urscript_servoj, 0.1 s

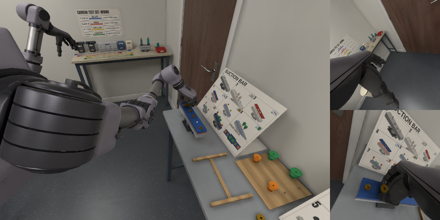R joints 48 -8 46 -42 -87 79, 668 -284 102, 0 1 -100, 29 -96 -1, 21, tips 12 26 124, 22 63 125, 5 62 124, -12 41 58, -27 38 53. L joints 48 28 98 29 -108 4, 593 425 346, 0 0 -100, -100 0 0, 96, tips 15 12 123, 26 -105 124, 5 -106 125, -16 -106 122, -40 -102 103. Torso joints 516. Base. Camera -51 -409 623, 74 27 -62, 35 -94 1
servoj([0.8342, -0.1460, 0.7950, -0.7255, -1.5110, 1.3793]) # right
rq_move(199) # right
set_thumb([0.012, 0.026, 0.124]) # right
set_index([0.022, 0.063, 0.125]) # right
set_middle([0.005, 0.062, 0.124]) # right
set_ring([-0.012, 0.041, 0.058]) # right
set_little([-0.027, 0.038, 0.053]) # right
servoj([0.8448, 0.4869, 1.7114, 0.5050, -1.8935, 0.0692]) # left
rq_move(0) # left
set_thumb([0.015, 0.012, 0.123]) # left
set_index([0.026, -0.105, 0.124]) # left
set_middle([0.005, -0.106, 0.125]) # left
set_ring([-0.016, -0.106, 0.122]) # left
set_little([-0.040, -0.102, 0.103]) # left
set_torso([0.516])
set_base([0.000, 0.000, 0.0000])

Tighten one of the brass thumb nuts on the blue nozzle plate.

servoj([0.6954, -0.1170, 1.0816, -0.5810, -1.3618, 0.8753]) # right
set_thumb([0.013, 0.027, 0.123]) # right
set_index([0.022, 0.065, 0.125]) # right
set_middle([0.005, 0.063, 0.123]) # right
set_little([-0.027, 0.038, 0.054]) # right
servoj([0.8458, 0.4857, 1.7100, 0.5035, -1.8930, 0.0686]) # left
set_base([0.000, 0.000, 0.0001])
